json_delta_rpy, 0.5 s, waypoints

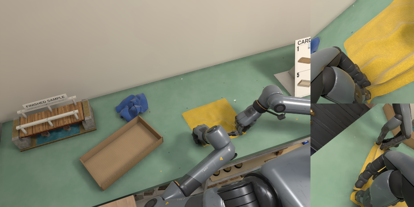R 407 -99 16, 0 0 -100, 8 100 0, 0, tips 16 42 123, 25 61 124, 6 44 67, -13 41 60. L 435 95 18, -3 0 -100, -100 0 3, 2, tips 16 -38 124, 24 -56 126, 6 -57 125, -13 -56 121. Camera -50 464 1027, 60 -19 -77, -38 -92 -7

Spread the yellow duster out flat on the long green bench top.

{"right": {"position": {"x": 0.3, "y": -7.0, "z": -0.6}, "rotation": {"roll": -0.1, "pitch": 0.0, "yaw": -0.1}, "grip": 0.35, "thumb": {"thumb_x": 1.1, "thumb_y": -32.2, "thumb_z": -0.1}, "index": {"index_x": 1.0, "index_y": 16.0, "index_z": 1.0}, "middle": {"middle_x": 0.0, "middle_y": -1.0, "middle_z": 8.0}, "ring": {"ring_x": 0.0, "ring_y": 0.0, "ring_z": 6.0}}, "left": {"position": {"x": -10.0, "y": 0.0, "z": -0.3}, "rotation": {"roll": 0.1, "pitch": 0.0, "yaw": 0.0}, "grip": 0.46, "thumb": {"thumb_x": 0.3, "thumb_y": 19.7, "thumb_z": 0.3}, "index": {"index_x": 2.5, "index_y": -26.3, "index_z": -3.8}, "middle": {"middle_x": 0.0, "middle_y": -17.6, "middle_z": -0.8}, "ring": {"ring_x": -2.2, "ring_y": -19.6, "ring_z": 0.0}}}
